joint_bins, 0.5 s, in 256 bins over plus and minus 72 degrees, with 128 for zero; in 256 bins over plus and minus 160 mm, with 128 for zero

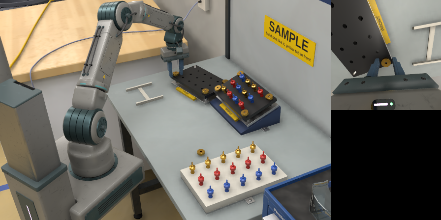R joints -19 45 -17 78 14 59 124, 661 91 857, 0 1 -100, -82 57 1, 36. Torso joints 435. Base. Camera -667 -939 1782, 64 53 -55, 60 -80 -7

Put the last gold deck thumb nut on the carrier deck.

134 115 132 142 122 126 101 98 128 128 128 128
